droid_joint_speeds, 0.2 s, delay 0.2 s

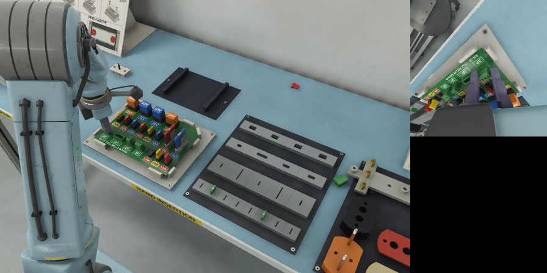R joints -16 21 25 118 -26 51 -117, 399 244 49, 0 0 -100, 47 88 0, 20. Torso joints 425. Camera 12 -327 703, 55 39 -74, 53 -84 -5

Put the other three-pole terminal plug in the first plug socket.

[-0.02, 0.02, -0.01, 0.03, 0.00, -0.06, 0.05, 1.00, -0.001]
